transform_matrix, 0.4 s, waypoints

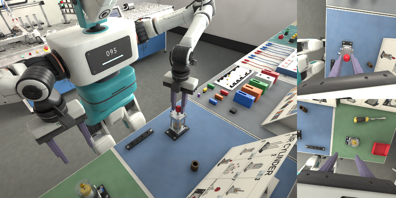R 305 -288 234, 0 0 -100, -8 -100 0, 71. L 382 134 159, 0 -1 -100, 98 18 0, 33. Base. Camera 696 -318 684, -57 51 -65, 71 70 -7
right matrix: 0.997 -0.083 0.000 0.305 -0.083 -0.997 0.000 -0.288 0.000 0.000 -1.000 0.234; gripper: 0.071
left matrix: -0.179 0.984 0.002 0.382 0.984 0.179 -0.008 0.134 -0.008 0.000 -1.000 0.159; gripper: 0.033
base: 0.000 0.000 0.000

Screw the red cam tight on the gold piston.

right matrix: 0.997 -0.083 -0.001 0.304 -0.083 -0.997 0.001 -0.288 -0.001 -0.001 -1.000 0.233
left matrix: -0.882 0.470 0.006 0.382 0.470 0.882 -0.003 0.134 -0.007 0.000 -1.000 0.159
